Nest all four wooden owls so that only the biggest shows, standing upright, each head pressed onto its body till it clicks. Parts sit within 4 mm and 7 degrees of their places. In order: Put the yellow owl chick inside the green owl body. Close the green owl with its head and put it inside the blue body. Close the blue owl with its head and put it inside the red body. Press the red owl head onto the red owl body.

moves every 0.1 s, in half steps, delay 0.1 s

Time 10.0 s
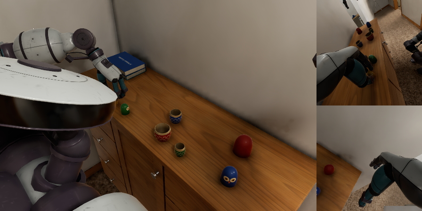C537 R595584334500600500572500569119t521487652i530630654m506630655e558552204 L449638451500600499413501549019t522463653i534426655m509423654e320592437

Lt500496500i500506500m500504500
Lt500496500i500506499m500504500
Lt500499500i500502499m501500500
Lt500495499i499502499m500502499
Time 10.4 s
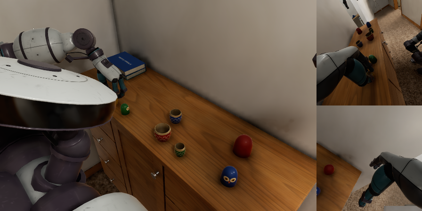C537 R595584334500600500572500569119t521487652i530630654m506630655e558552204 L449638451500600499413501549011t522460653i534432655m509426655e320592437

Lt501490497i499503499m500503498
Lt501488496i499504498m499505497
Li499505498
Li499506498m500507497
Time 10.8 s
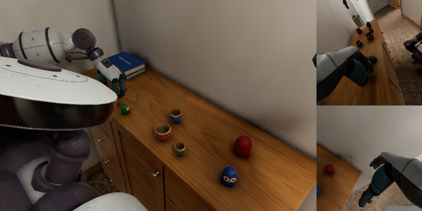C537 R595584334500600500572500569119t521487652i530630654m506630655e558552204 L449638451500600499413501549009t522459653i534432655m509426654e320592437

Lm500507498
hold
hold
L502490499
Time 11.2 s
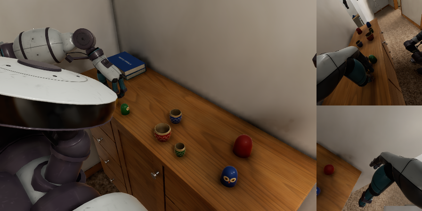C537 R595584334500600500572500569119t521487652i530630654m506630655e558552204 L449638451500600499413501549008t522458652i534434654m509427654e320592437

L502476499
L504454495500498500500
L511438488
L528432470500498500500
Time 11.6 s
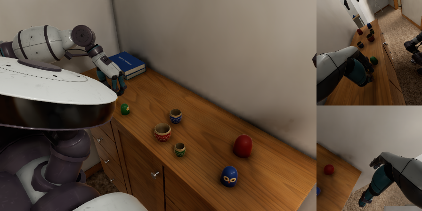C537 R595584334500600500572500569119t521487652i530630654m506630655e558552204 L449633450500600499412501548008t522458653i534434654m509427654e321593438

L546438453500498500500
L559458437501496502500
L568480429e577558566
L573494421500496500500
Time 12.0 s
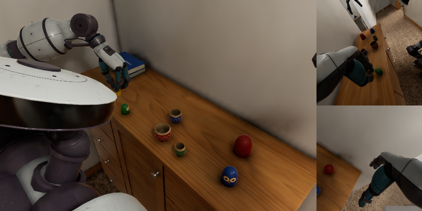C537 R595584334500600500572500569119t521487652i530630654m506630655e558552204 L457621441500600500411500546007t522458652i534434654m509427654e330601447

L573496418499496498500
L572498417499496498500
L573498421499496498500
L575500422499496498500e624530550
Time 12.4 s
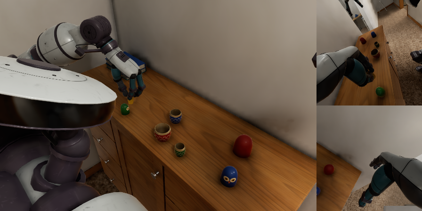C537 R595584334500600500572500569119t521487652i530630654m506630655e558552204 L472620424500600500410500543007t522458652i534434654m509427654e351613460

L579500419499496498500e631522546
L578500418499496498500e640516537
L576502419500496500500e638510531
L575500417
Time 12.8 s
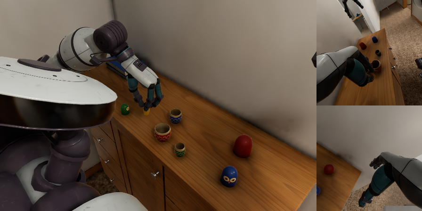C537 R595584334500600500572500569119t521487652i530630654m506630655e558552204 L489620407500600500409500541007t522458652i534434654m509427654e379618470

L575498417499496498500
L574498420t501489497i499503499m499507497
L570502425501498497500
L560512434501498497500
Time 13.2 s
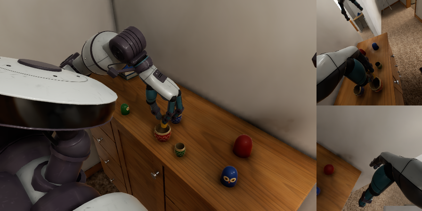C537 R595584334500600500572500569119t521487652i530630654m506630655e558552204 L504620390499600500408499538007t522458652i534434654m509427654e410618473

L547520445499498498500
L530524466
L513522484
L504512495e497500499
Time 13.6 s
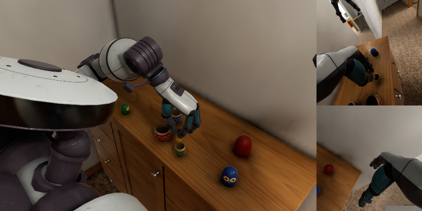C537 R595584334500600500572500569119t521487652i530630654m506630655e558552204 L515623378499600500407499537007t522458652i534434654m508427654e429618471

L500504500e494498502
hold
Lt500490498m500508497
hold
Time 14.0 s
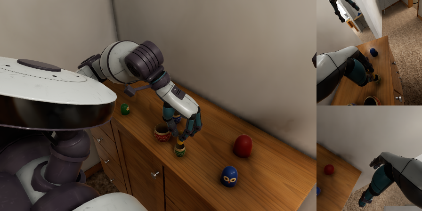C537 R595584334500600500572500569119t521487652i530630654m506630655e558552204 L515625378500600500407500537007t522458652i534434654m508427654e428619471

hold
hold
hold
hold
L497508499502500499500
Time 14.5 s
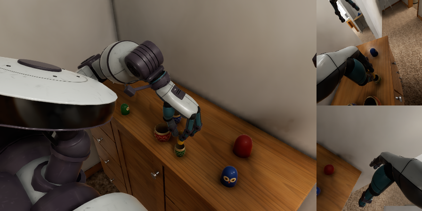C537 R595584334500600500572500569119t521487652i530630654m506630655e558552204 L515625378500600500407500537007t522458653i534434654m508427655e428619471

L496516498
L496522498501500497500
L499524498
L499522498
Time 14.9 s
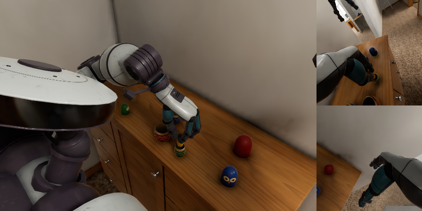C537 R595584334500600500572500569119t521487652i530630654m506630655e558552204 L515627378501600500407501537007t522458653i534434654m508427655e427621471

L500518500
L500518500
L500520500t499492497i499502499m500506497
L500518500t500497499i500501500m500502499
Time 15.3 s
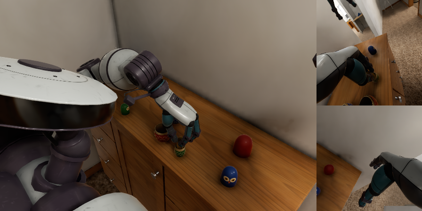C537 R595584334500600500572500569119t521487652i530630654m506630655e558552204 L515632377502600500407501537007t522458653i534434654m508427655e426624471

L501514502t500501500i500499500m500499500
L500508500
Lt500501500i500499500m500499500
Lt500501500i500499500
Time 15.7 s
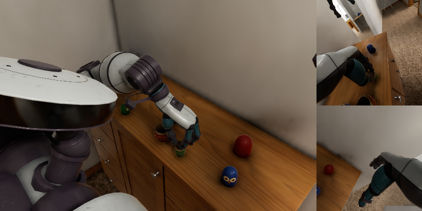C537 R595584334500600500572500569119t521487652i530630654m506630655e558552204 L515635378502600500407501537010t522459653i534433654m508425655e425626471

Lt500503500i500496500m500497500
Lt500507500i501488501m500493500
Lt500509500i500485500m500490500
Li500487500
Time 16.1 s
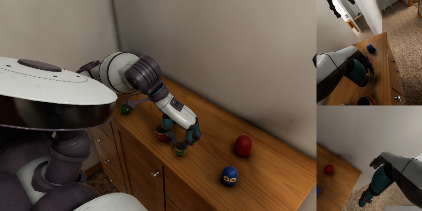C537 R595584334500600500572500569119t521487652i530630654m506630655e558552204 L515635378502600500407501537016t522462653i534429655m508422655e425626471

L498498501t500499500i499498500m501502500
L498490501t500499500i499499500m501501500
L493478507t500503500i500497500m500498500
L478470524501504502500t499508500i500492500m500492500
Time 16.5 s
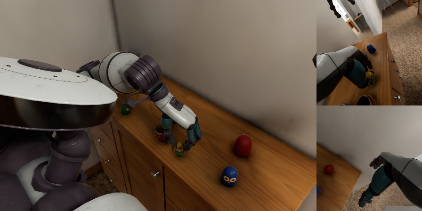C537 R595584334500600500572500569119t521487652i530630654m506630655e558552204 L514634378502600500407501537028t522467653i534419655m509418655e425625471

L459470546501506502500t499511500i500489500m500490500
L439476564500506500500t500507500
L427486574498506501500e362490505
L421496581498508501500
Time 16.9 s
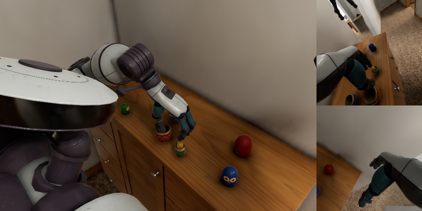C537 R595584334500600500572500569119t521487652i530630654m506630655e558553203 L507628386501600501408501540048t521476653i534408655m509408655e412622472

L422500582499510503500
L424504581499510503500
L425502583499510503500
L425500586499510503500
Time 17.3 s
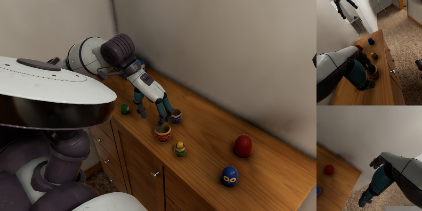C537 R595584334500600500572500569119t521487652i530630654m506630655e558553203 L490628403501600500411501546050t521477653i534407655m509407655e380621470

L424500588501508502500
L425502586501508502500
L427506582499508503500
L436508573499508503500
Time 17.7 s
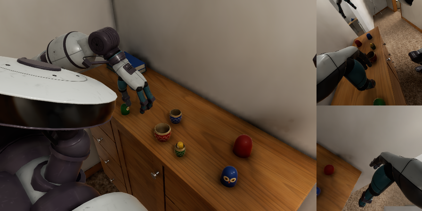C537 R595584334500600500572500569119t521487652i530630654m506630655e558553203 L475628421501600500414501552050t522477653i534407655m509407655e352615460

L447510561
L463512541501504502500
L479512523
L492508510
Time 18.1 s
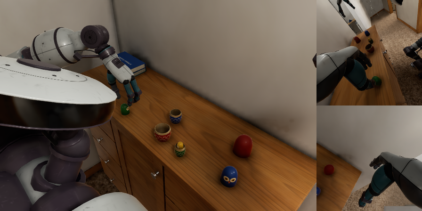C537 R595584334500600500572500569119t521487652i530630654m506630655e558552203 L463630434501600500417501555050t522477653i534407655m509407655e336607451

hold
hold
hold
hold
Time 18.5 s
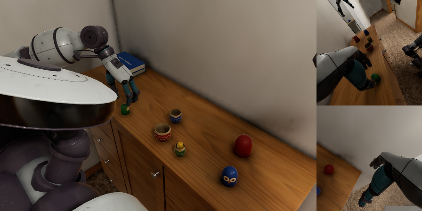C537 R595584334500600500572500569119t521487652i530630654m506630655e558552203 L462631435500600500417500556050t522477653i534407655m509407655e335606450

L499502498
L496506501
L493512500
L494522499
L496530498t500497500i500502500m500503500
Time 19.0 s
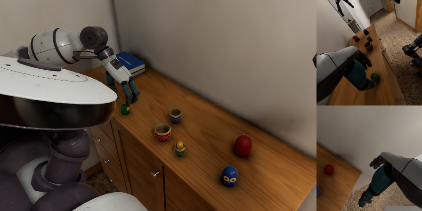C537 R595584334500600500572500569119t521487652i530630654m506630655e558552204 L461632435500600500417500556050t522477653i534407655m509407655e333605449

L497536499t500494500i500505500m500506500
L500536500t500494500i500505500
L500530500t500495500i500505500m500506500
L500524500t500496500i500505500m500506500
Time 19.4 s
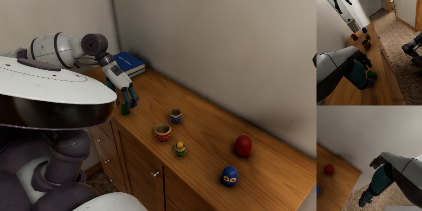C537 R595584334500600500572500569119t521487652i530630654m506630655e558552203 L461638435500600500417500556043t522473653i534410655m509411655e331603448

L500516500t500496500i500505500m500506500
L500510500t500496500i500505500m500506500
Lt500496500i500505500m500506500
Lt500501500i500505500m500501499
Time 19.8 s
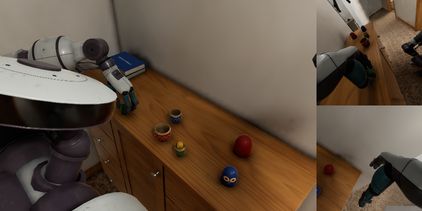C537 R595584334500600500572500569119t521487652i530630654m506630655e558552203 L461642435500600500417500556031t522468653i534417655m509418655e330603447

Li500505500
Li500505500
Lt500497500i500501500m500501500
Lt501485497i499505498m499506498
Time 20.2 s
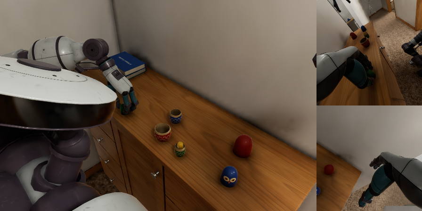C537 R595584334500600500572500569119t521487652i530630654m506630655e558552204 L461643435500600500417500556029t522470654i534422655m509419654e330603447

L500498500t502474493i499509496m499511496
L500488500t503468489i498514495m499515494
L501474502t502470490
L505452497500498500500m500517493
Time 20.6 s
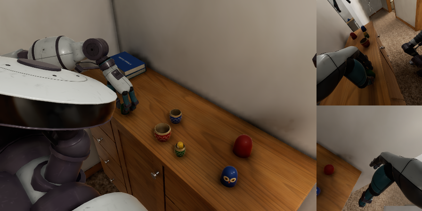C537 R595584334500600500572500569119t521487652i530630654m506630655e558552204 L461642435500600500417500556024t522466653i534423654m509419654e330603447

L511434488500496500500t502471490i498512496
L526426471500494500500m499518493e548528536
L542432455498494501500t502469489i497513496m499519492e575540551
L560454439498496501500e603544562
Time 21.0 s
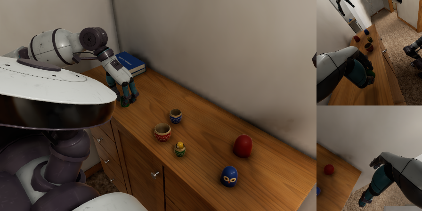C537 R594584334500600500572500569119t521487652i530630654m506630655e558552204 L463629432501600500416500554022t523465653i534425654m509419655e336606451

L573478428500494500500
L577496421500494500500
L578500418500494500500
L576502419500494500500
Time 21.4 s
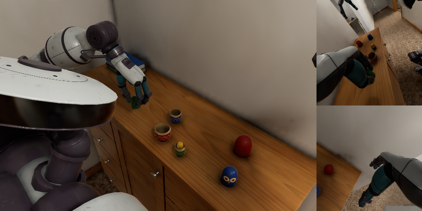C537 R595584334500600500572500569119t521487652i530630654m506630655e558552204 L477623418500600500413500550022t522465653i533425654m509419655e359616464

L577500421499492498500e630514534
L577498421499492498500e633506527
L574496420501494497500e637500520
L576498419501496497500e639498511
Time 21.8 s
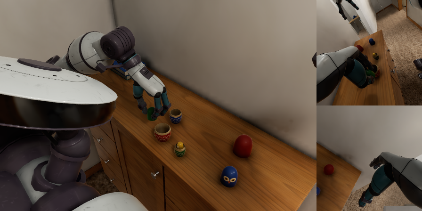C537 R595584334500600500572500569119t521487652i530630654m506630655e558552204 L493623401499600500411499545022t522465653i533425654m509419655e389620472

L575502422499496498500
L568506429499496498500
L557508438499496498500
L539510457
